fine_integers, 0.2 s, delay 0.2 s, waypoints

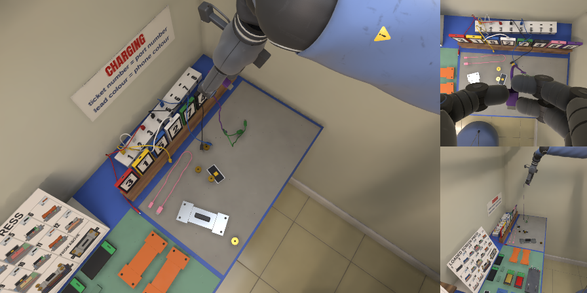R 355 -950 1374, 20 -22 -95, -73 -68 0, 4, tips 0 -17 159, 15 6 161, -15 14 161. Base. Camera 427 -610 1880, -8 -35 -94, -98 19 1
35514,-95005,137443,27424,-11918,4139,446,0,-1701,15898,1517,607,16063,-1517,1383,16111,0,0,0

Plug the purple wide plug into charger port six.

37043,-93884,137949,27423,-11930,4247,0,0,-1371,15699,1517,297,15858,-1517,1005,15919,-2,1,-5
